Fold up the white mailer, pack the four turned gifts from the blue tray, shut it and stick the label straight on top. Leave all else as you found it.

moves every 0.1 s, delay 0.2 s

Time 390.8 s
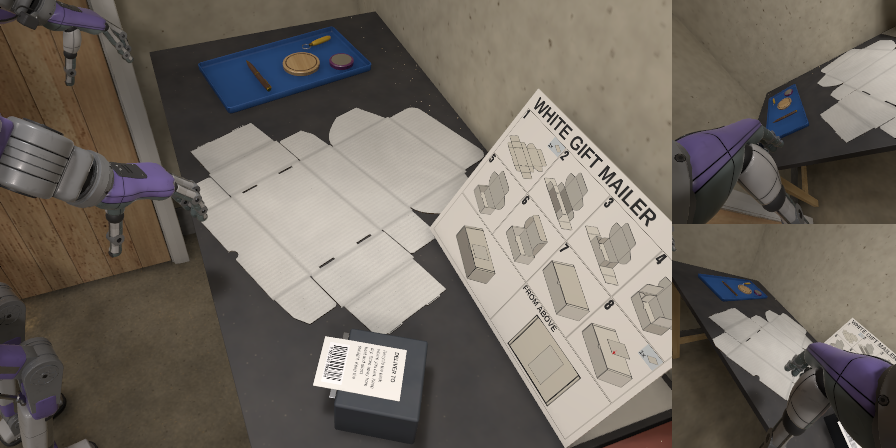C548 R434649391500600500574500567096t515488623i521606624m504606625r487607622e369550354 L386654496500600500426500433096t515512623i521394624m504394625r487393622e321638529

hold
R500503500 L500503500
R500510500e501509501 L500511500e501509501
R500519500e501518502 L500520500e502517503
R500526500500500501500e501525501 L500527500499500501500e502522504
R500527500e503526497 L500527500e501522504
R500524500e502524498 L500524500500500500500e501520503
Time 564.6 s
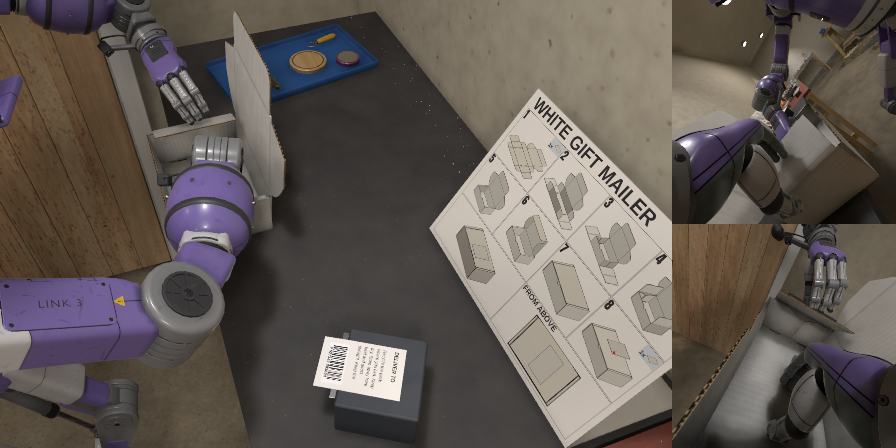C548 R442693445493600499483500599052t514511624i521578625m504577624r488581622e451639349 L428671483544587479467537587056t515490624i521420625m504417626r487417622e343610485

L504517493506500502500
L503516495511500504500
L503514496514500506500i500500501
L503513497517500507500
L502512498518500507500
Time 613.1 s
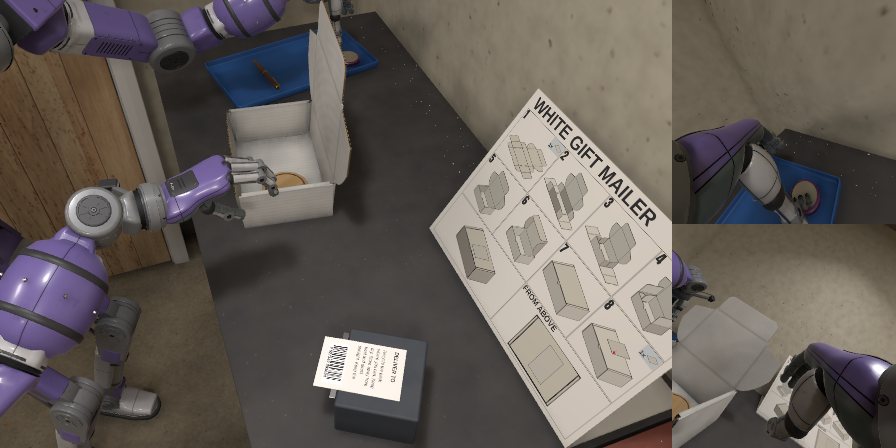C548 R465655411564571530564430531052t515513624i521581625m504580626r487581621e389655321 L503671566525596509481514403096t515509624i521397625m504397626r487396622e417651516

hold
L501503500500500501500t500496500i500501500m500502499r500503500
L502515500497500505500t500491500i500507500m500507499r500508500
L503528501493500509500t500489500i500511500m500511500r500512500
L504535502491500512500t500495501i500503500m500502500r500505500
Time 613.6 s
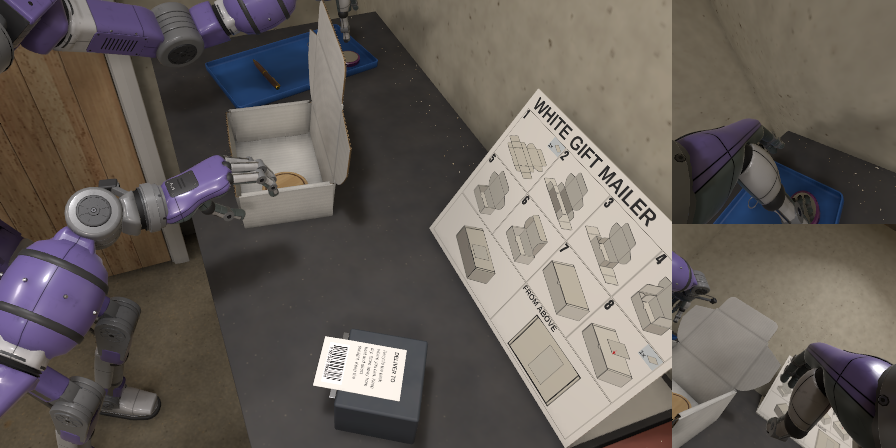C548 R465655411563571530564430531052t515513624i521581625m504580626r487581621e389655321 L505671568526596511486515402096t515508624i521398625m504397626r487397622e420649515

L503535501492500511500t501480501i500511501m500507501r500505500
L501528500495500507500t500498500i500503500m500504500
L499521499t501488500i500507501
L500516500t500508499i500497499
L500515500i500498499
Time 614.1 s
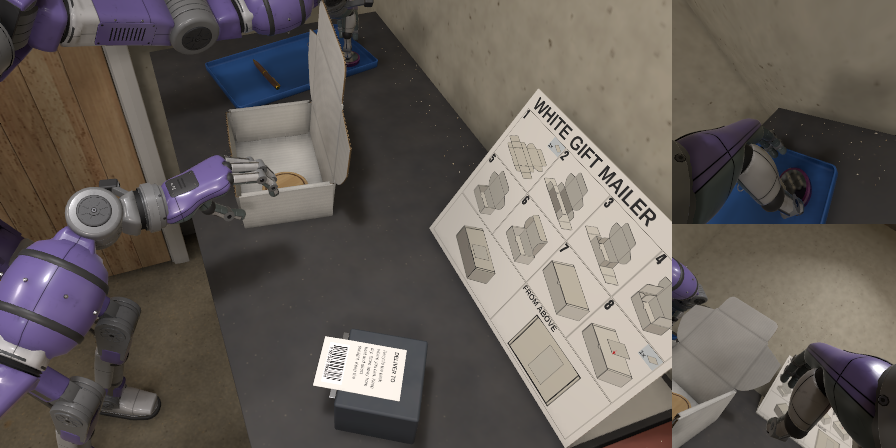C548 R465655411563571530564430531052t515513624i521581625m504580626r487581621e389655321 L506687568509600499484500401064t515489626i521412626m504408626r487408622e429638510

L501508500i500498499
hold
hold
Lt500498500i500503500m500503500r500503500
Lt500496500i500505500m500505500r500505500
Lt500496500i500505500r500505500
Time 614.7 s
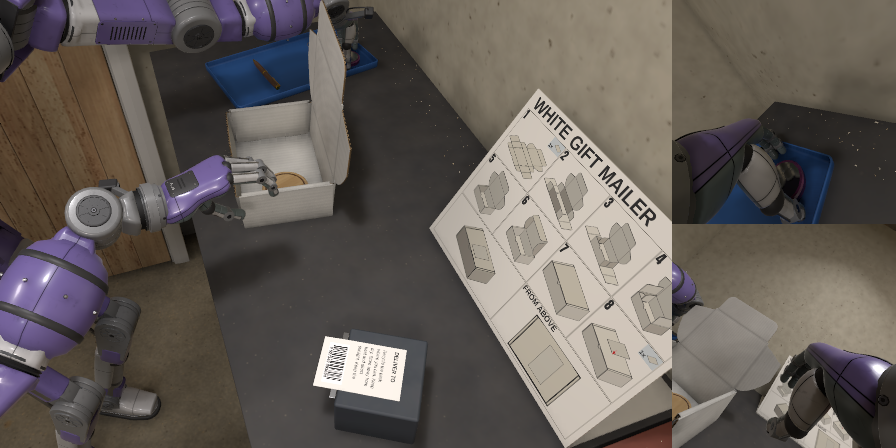C548 R465655411563571530564430531052t515513624i521581625m504580626r487581621e389655321 L506692568509600499484500401072t515497625i521410625m504409625r487409622e430637509

Lt500496500i500505500m500505500r500505500
Lt500496500i500505500m500505500r500505500
Lt500496500i500505500m500505500r500505500
Lt500496500i500505500m500505500r500505500
Lt500496500i500505500m500505500r500505500
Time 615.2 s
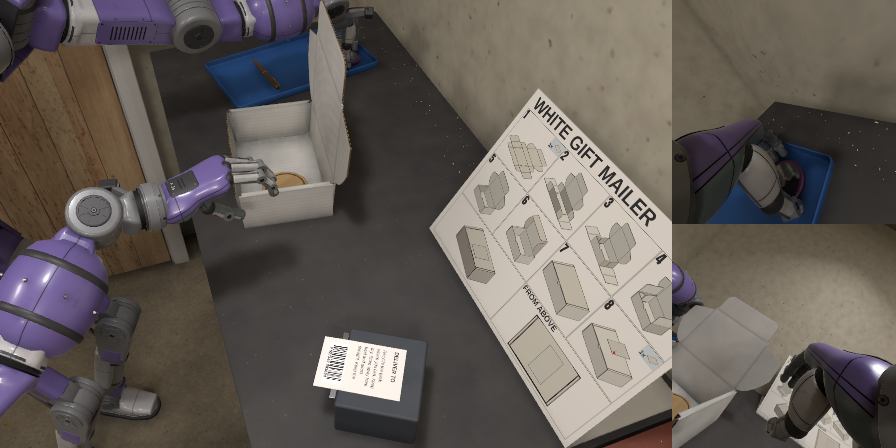C548 R465655411563571530564430531052t515513624i521581625m504580626r487581621e389655321 L506692568509600499484500401061t515492625i521417625m504416625r487416622e430637509

Lt500496500i500505500m500505500r500505500
Lt500501500i500505500m501500500r500505500
Lt500494500i500502500m500501500
Lt500486498i500505499m500502499
Lt501480498i500507499m500504499
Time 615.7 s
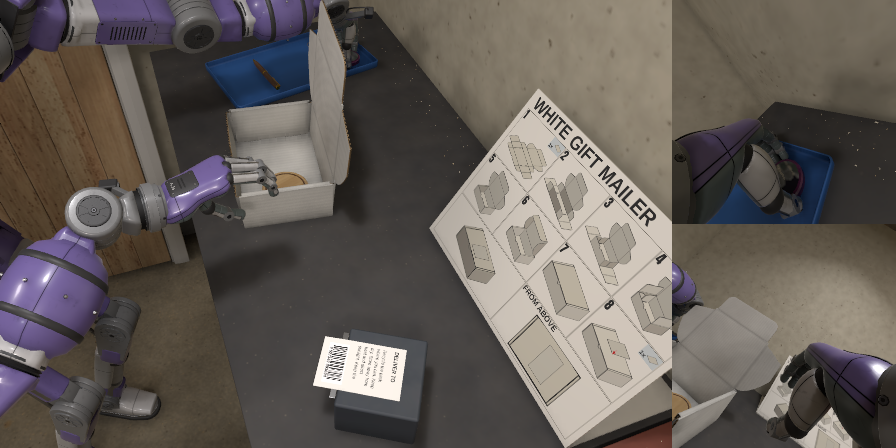C548 R465655411563571530564430531052t515513624i521581625m504580626r487581621e389655321 L506692568509600499484500401053t515490625i521423625m504421625r488424622e430637509

Li500509499m500505499
Lt501483498i499512499m500508499r500503500
hold
Li499512498
hold
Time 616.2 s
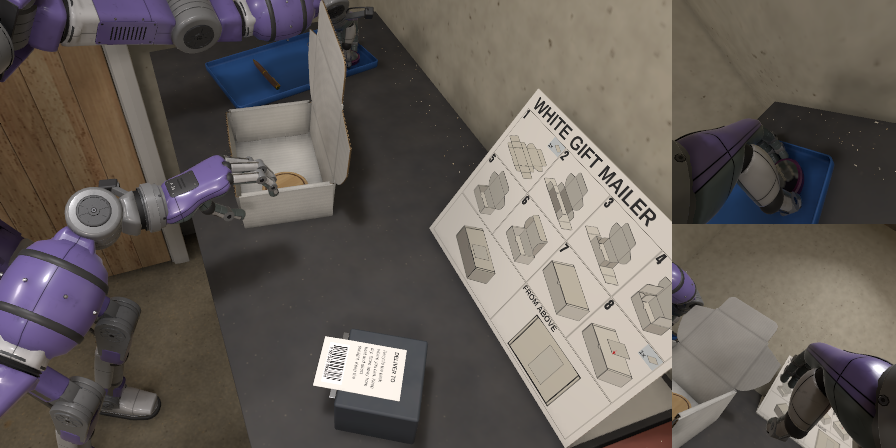C548 R465655411563571530564430531052t515513624i521581625m504580626r487581621e389655321 L506692568509600499484500401050t515487624i521422626m504420625r487426622e430637509

hold
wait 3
L499493500
L499485500
L500479501t501481497r500502499
L500478501
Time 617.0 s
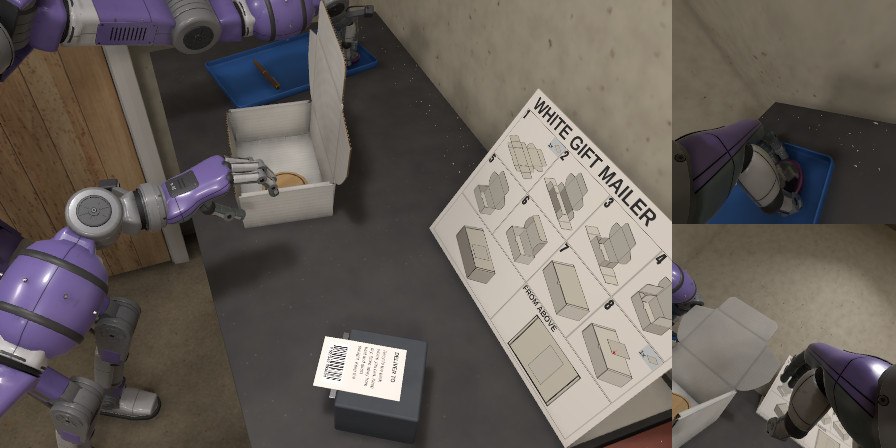C548 R465655411563571530564430531052t515513624i521581625m504580626r487581621e389655321 L505691568509600499484500401050t516487625i521423625m504421625r487427622e430638509

L500486501
L500495500
hold
hold
L498486498503501495500
L496472495507502491500
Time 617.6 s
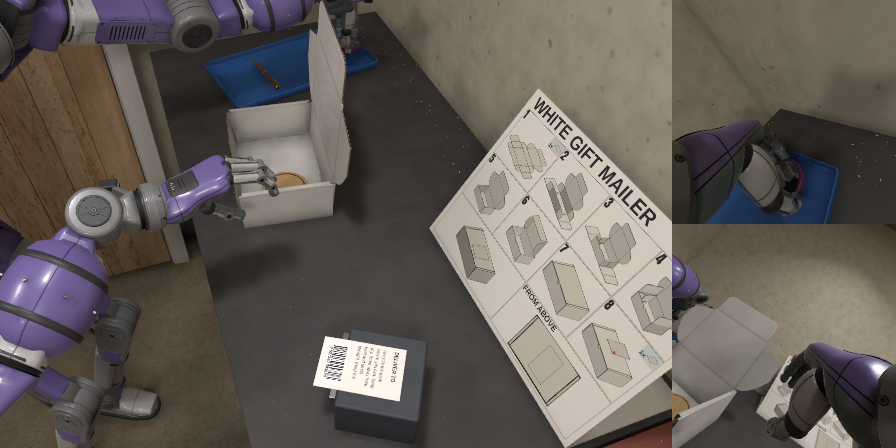C548 R465655411563571530564430531052t515513624i521581625m504580626r487581621e389655321 L505684568509600499484500401050t516487625i521423625m504421625r487428621e429638511

L489470486508505491500e466536514
L482479471505511495500
L474488460502516498500t500482497r500501500
L468491453501519500500
L466491452502519500500
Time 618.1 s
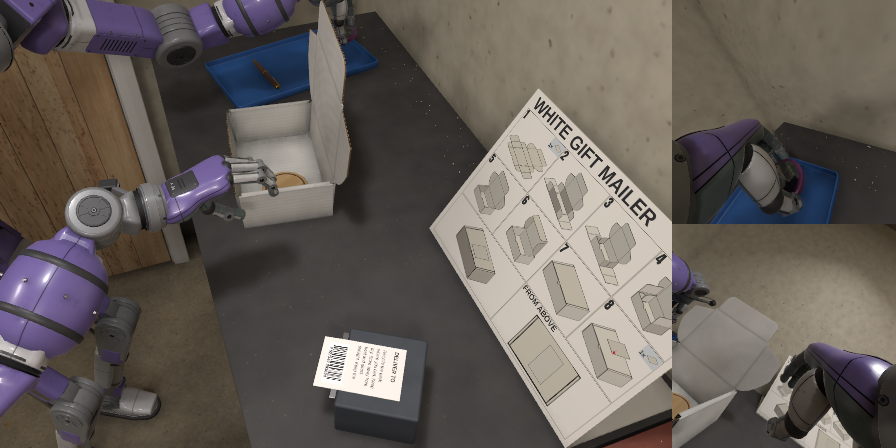C548 R465655411563571531564430531052t515513624i521581625m504580626r487581621e389655321 L502674563520598506478511403050t516487624i521423625m504421625r487428621e417651516

L466490450502520500500
L467491450501520501500
L469492451501520501500
L469493452502520501500e470510503
L467493451502520501500e471508502
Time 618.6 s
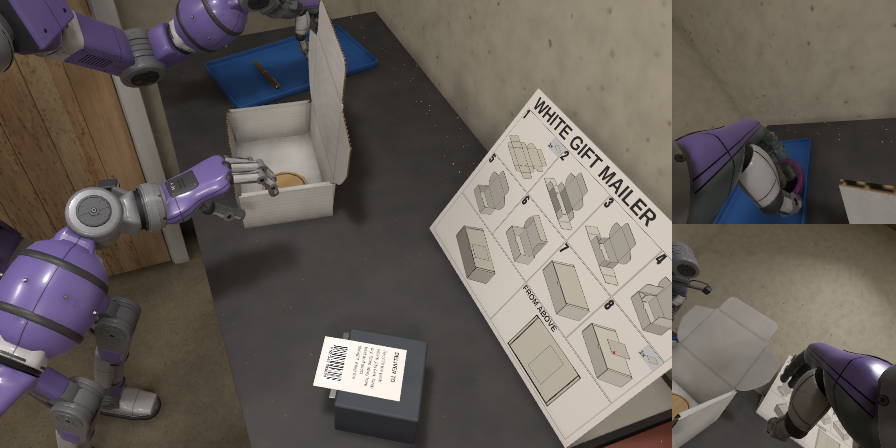C548 R465655411563571531564430531052t515513624i521581625m504580626r487581621e389655321 L485669538523597503447515417050t515488624i521423625m504421625r487428621e396664519

L466493451502520501500e473507501
L467491451501520500500e477507499
L473492453501520500500
L485496455502520500500
L498500457502520501500
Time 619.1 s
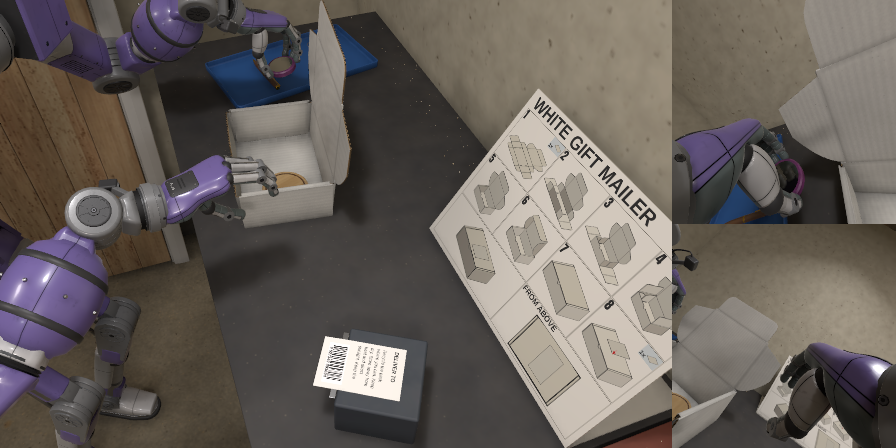C548 R465655411563571531564430531052t515513624i521581625m504580626r487581621e389655321 L469665514523597499422518440050t515488624i521423625m504421625r487428621e382669519

L505501457502521501500
L507501457502521500500
L506502458502521500500
L506502459501520499500
L507503458501521499500
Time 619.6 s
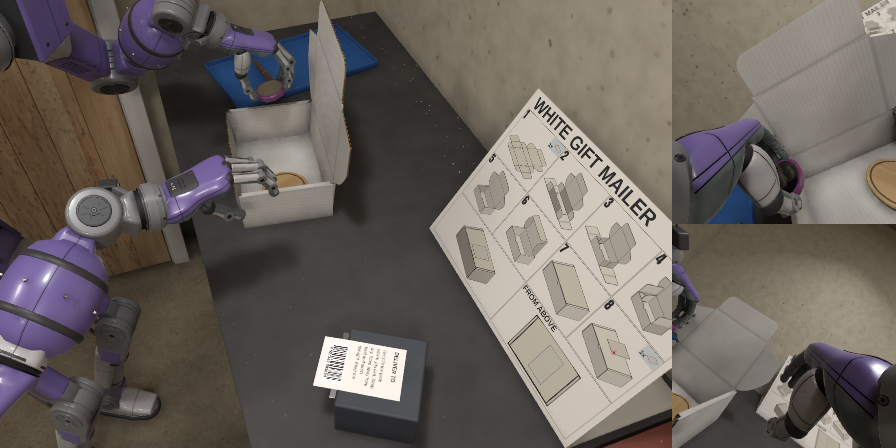C548 R465655411563571530564430531052t515513624i521581625m504580626r487581621e389655321 L466664491522597496406520472050t515488624i521423625m504421625r487428621e383669519

L508503459502521500500
L509502460502520500500
L510501459502520499500t499481497
L509502458502521499500
L507501464501518499500
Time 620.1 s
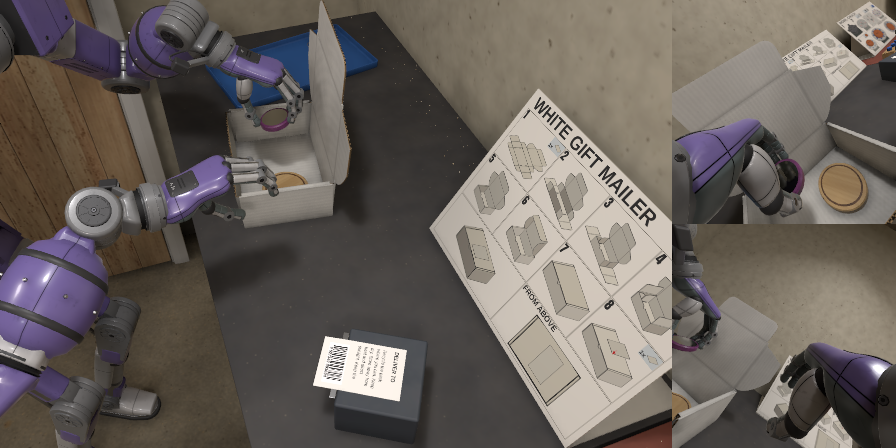C548 R465655411563571530564430531052t515513624i521581625m504580626r487581621e389655321 L469665470520598492402521508050t515488624i521423625m504421625r487428621e391668517

L504501480500510500500
L501500494
hold
hold
L501518500500500506500t501481497
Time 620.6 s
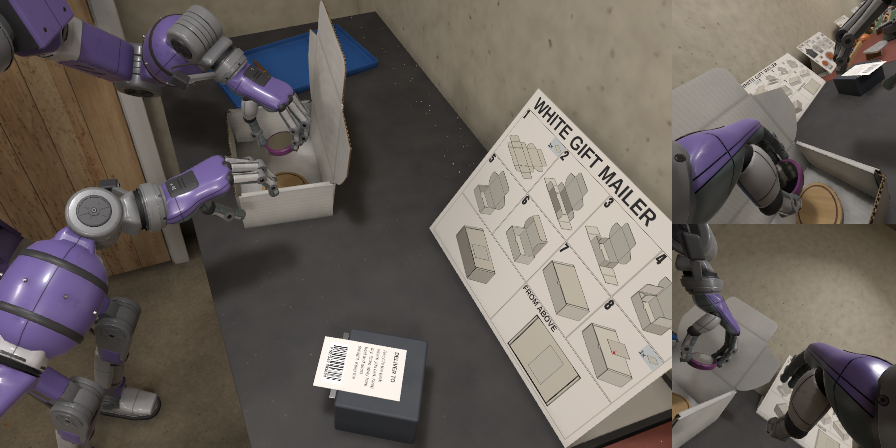C548 R465655411563571530564430531052t515513624i521581625m504580626r487581621e389655321 L472666456518598490407521531050t514487624i521423625m504421625r487428621e399667513

L502536500501500512500
L503546500502500515500
L502542500502500513500
L501531500501500509500
L500520501
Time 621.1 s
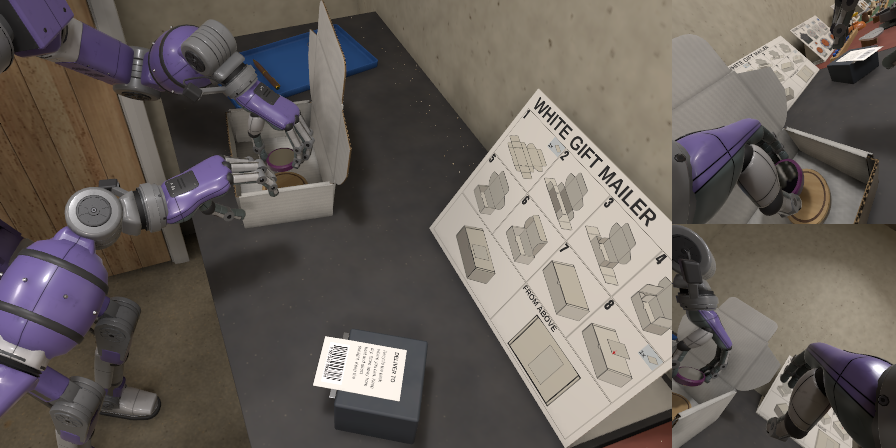C548 R465655411563571530564430531052t515513624i521581625m504580626r487581621e389655321 L472678456505599491405508531050t514487624i521423625m504421625r487428621e398669512

L500514501
L500512500
L500507499t502481497
L500503500
hold
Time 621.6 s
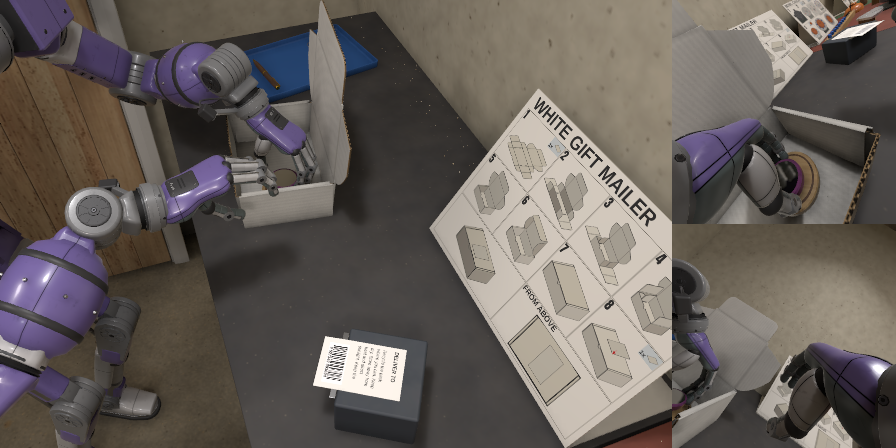C548 R465655411563571530564430531052t515513624i521581625m504580626r487581621e389655321 L472689456497600492405500531050t514487624i521423625m504421625r487428621e396671511

hold
Lt500491499i500505499m500504499r500501500
Lt499500500i500501500m500501500r500500501
Lt500501500i500499500m500499500r500499500
Lt500501500i500498500m500498500r500498500
Lt500501500i500497500m500497500r500497499
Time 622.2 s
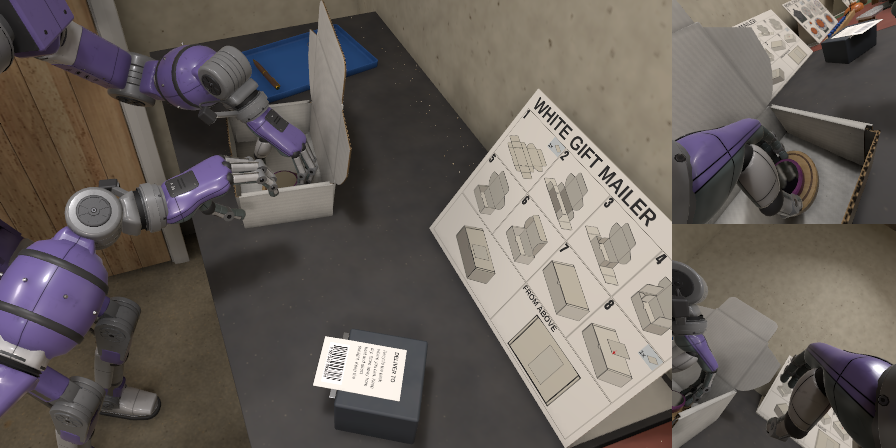C548 R465655411563571530564430531052t515513624i521581625m504580626r487581621e389655321 L472690456497600492405500531052t515489624i521423625m503421625r487428622e396671511

Lt500502500i500497500m500497500r500496500
Lt500505500i500493500m500493500r500489500
Lt500503500m501492500r500488500
Lm501493500
hold
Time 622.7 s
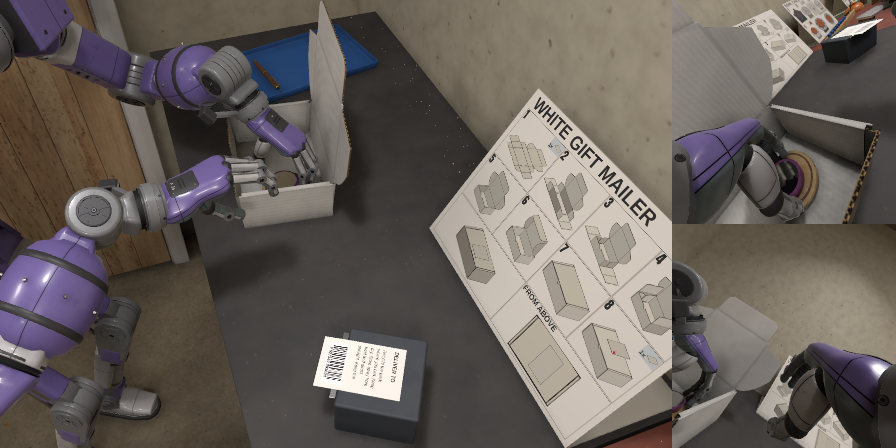C548 R465655411563571530564430531052t515513624i521581625m504580626r487581621e389655321 L472690456497600492405500531062t515493624i521417625m503416625r487419622e396671511

Lt500499500
Lm500501500
L500488500m500502500
L500467499
L499451499500500496500m500502500
L497447500499500490500
